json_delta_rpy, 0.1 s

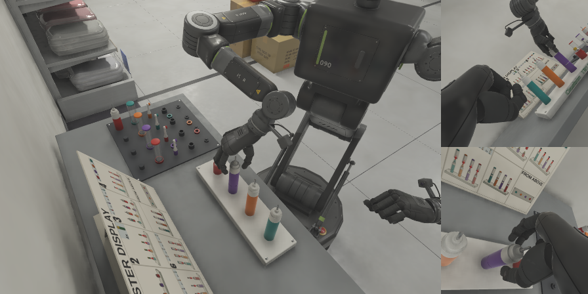R 473 -103 134, 0 0 -100, 75 -66 0, 42, tips 15 18 125, 24 75 125, 6 76 126, -10 41 65, -21 39 60. L 388 250 117, 55 -57 -61, -25 58 -77, 0, tips 35 -65 102, 21 -42 64, 6 -40 64, -10 -38 59, -22 -37 55. Base. Camera 916 159 741, -57 -40 -72, -59 80 2

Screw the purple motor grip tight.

{"right": {"position": {"x": 0.3, "y": 0.3, "z": -0.9}, "rotation": {"roll": 0.4, "pitch": 0.1, "yaw": 10.4}}}
